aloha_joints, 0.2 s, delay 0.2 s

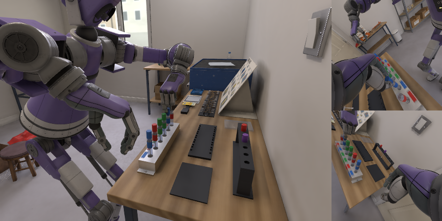R joints 97 102 -61 138 -88 54 -171, 376 -286 984, 0 0 -100, 87 50 0, 19, tips 15 30 125, 21 64 125, 4 64 125, -12 64 122. L joints 103 53 -73 123 104 -66 -34, 377 64 933, 0 -2 -100, 17 98 -2, 3, tips 15 -34 124, 16 -60 125, 7 -44 63, -10 -42 56. Torso joints 379. Base. Camera 588 -564 1190, -31 88 -37, 95 32 -2
[1.796, 0.918, -1.273, 2.152, 1.810, -1.151, -0.599, 0.03, 0.015, -0.034, 0.124, 0.016, -0.060, 0.125, 0.007, -0.044, 0.063, -0.010, -0.042, 0.056, 1.700, 1.772, -1.066, 2.404, -1.533, 0.948, -2.979, 0.20, 0.015, 0.030, 0.125, 0.021, 0.064, 0.125, 0.004, 0.064, 0.125, -0.012, 0.064, 0.122, 0.379, 0.000, 0.000, 0.000]

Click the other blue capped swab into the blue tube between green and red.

[1.779, 0.918, -1.279, 2.149, 1.794, -1.141, -0.607, 0.00, 0.017, -0.051, 0.118, 0.019, -0.043, 0.119, 0.007, -0.044, 0.063, -0.010, -0.042, 0.057, 1.700, 1.770, -1.066, 2.403, -1.533, 0.948, -2.979, 0.20, 0.015, 0.029, 0.125, 0.021, 0.064, 0.125, 0.004, 0.064, 0.125, -0.012, 0.064, 0.122, 0.379, 0.000, 0.000, 0.000]
